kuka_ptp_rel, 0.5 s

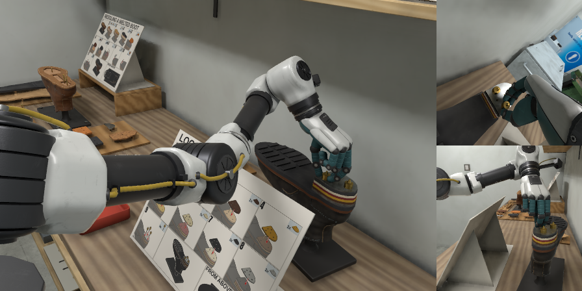R joints 58 29 46 -23 -107 87, 490 -597 238, 0 0 -100, -47 -88 0, 14, tips 15 30 124, 23 60 125, 7 59 125, -10 40 66, -21 39 59. Torso joints 405. Base. Camera -267 -396 658, 90 4 -44, 7 -100 4

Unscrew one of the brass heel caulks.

PTP_REL {A1 -19.37, A2 10.21, A3 30.61, A4 23.74, A5 9.27, A6 -31.24}
GRIP(0.0)
SET_thumb({thumb_x 1.1, thumb_y 8.5, thumb_z -2.5})
SET_index({index_x -1.1, index_y -5.0, index_z -2.2})
SET_middle({middle_x -0.8, middle_y -5.8, middle_z -2.0})
SET_ring({ring_x 0.1, ring_y 0.0, ring_z -4.7})
SET_little({little_x 1.1, little_y 1.0, little_z -3.9})
